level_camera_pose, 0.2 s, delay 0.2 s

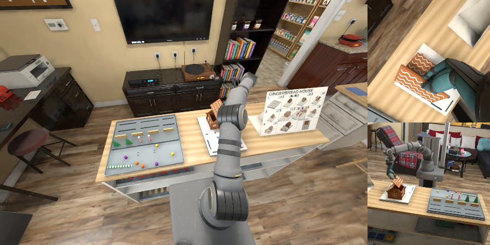R 253 531 593, -76 65 7, 65 75 6, 1, tips 12 30 104, 20 44 106, 5 45 105. Base. Camera 1554, 0 76 65, 100 0 0
R563633398424565507565575506001t500500500i500500500m500500500 B500500500

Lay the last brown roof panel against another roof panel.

R563635398423564506564577505000t503514495i498493497m500494497
